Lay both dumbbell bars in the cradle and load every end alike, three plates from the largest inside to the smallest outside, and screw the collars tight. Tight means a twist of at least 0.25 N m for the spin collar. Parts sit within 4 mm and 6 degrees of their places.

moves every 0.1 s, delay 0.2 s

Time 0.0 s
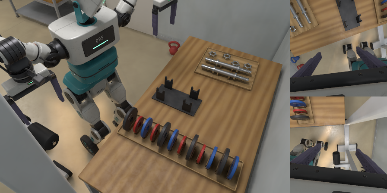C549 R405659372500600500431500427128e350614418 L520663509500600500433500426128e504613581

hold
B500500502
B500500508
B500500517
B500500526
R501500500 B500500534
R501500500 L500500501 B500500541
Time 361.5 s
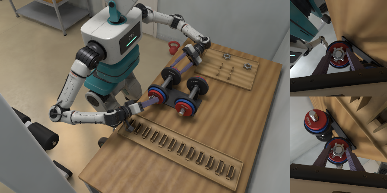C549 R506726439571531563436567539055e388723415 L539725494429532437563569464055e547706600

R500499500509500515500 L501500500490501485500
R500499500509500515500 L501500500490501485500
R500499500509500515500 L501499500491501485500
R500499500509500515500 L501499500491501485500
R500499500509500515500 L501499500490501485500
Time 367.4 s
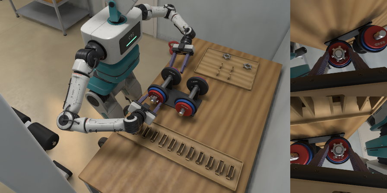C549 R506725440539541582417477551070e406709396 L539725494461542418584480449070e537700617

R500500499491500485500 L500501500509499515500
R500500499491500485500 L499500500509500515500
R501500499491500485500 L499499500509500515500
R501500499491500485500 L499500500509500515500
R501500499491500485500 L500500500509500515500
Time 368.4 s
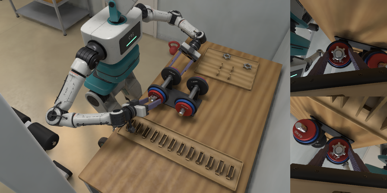C549 R506725439564538567424546546070e391714405 L539725494436538433576548455070e545705604

R500500500491500485500 L499499500509500515500
R501500500491500485500 L499499500509500515500
R501499500491500485500 L499500500509500515500
R501500500491500485500 L500500500510500515500
R500500500492500486500 L500499500509500514500
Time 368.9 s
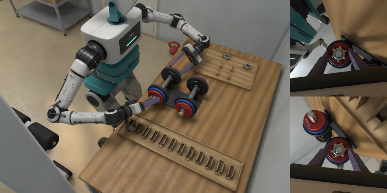C549 R507725439574529561442573535070e386722416 L538725494426529439557575466070e547707598

R500500500493500489500 L500499500507500511500
R501500501495500492500 L500500501504500508500
L500500500502500504500
R500500500
L500500500
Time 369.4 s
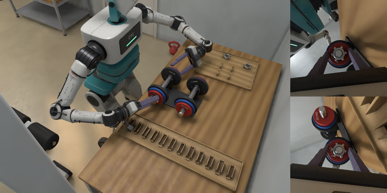C549 R507725439578521558457586527070e385727424 L538725494422521442542587476070e548708595

R500500500500500500460 L500501500500500500460
R500500500500500500460 L500500500500500500460
R500500500500500500460 L500500500500500500460
hold
R500500500500500500460
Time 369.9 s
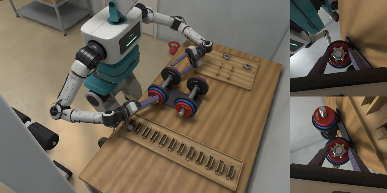C549 R507725439578521558457586527060e385727424 L538725494422522442542587476070e548708595

R500498500500500500490
R500498500500500500490
R500498500500500500490
L500500501500500500460
L500500501500500500490
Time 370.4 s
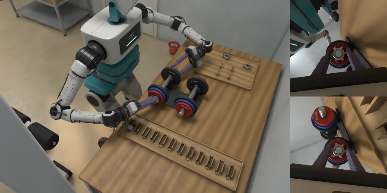C549 R507726439578522558456586526055e385727424 L539725494422522442542587476056e548708595

R500498500501500500500 L500500500499500499490
R500498500503500503500 L499500500497500496490
R500499500505500507500 L500501500495500492500
R500499500507500511500 L500501500493500488500
R500499500509500514500 L500501500491500486500e498493510
R500499500510500515500 L500501500491500485500e498493511
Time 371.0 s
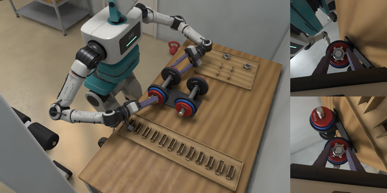C549 R507726439576525560449580531055e386724419 L539725494424525440550582471055e548707597

R500499500510500515500 L500501500491500485500
R500498500509500515500 L500501500491500485500
R500498500509500515500 L500501500491500484500
R499498500509500515500 L500501500491501484500
R499498500509500515500 L500501500491501485500
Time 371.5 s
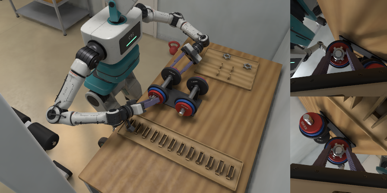C549 R507726439567536565428555543055e390715407 L539725494433535435571558459055e546705603

R499498500509501514500 L500501500491500485500
R499498500510500514500 L500501500491500485500
R499498500510500515500 L500501500491501485500
R499498500510501515500 L500501500491501485500
R499498500510501515500 L500500500491501485500
